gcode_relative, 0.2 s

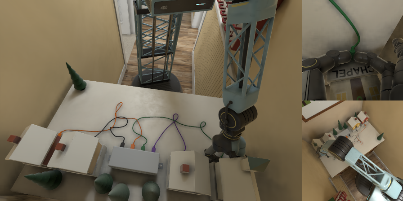R 894 24 20, 37 6 -93, 36 91 20, 4, tips 0 -15 158, 30 95 176, 0 12 160, -30 94 176. Base. Camera 923 -322 676, -52 15 -84, 24 97 2

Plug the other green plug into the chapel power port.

G91 G1 X1.4 Y-0.6 Z0.1 A0.0 B0.0 C0.0 S0.0
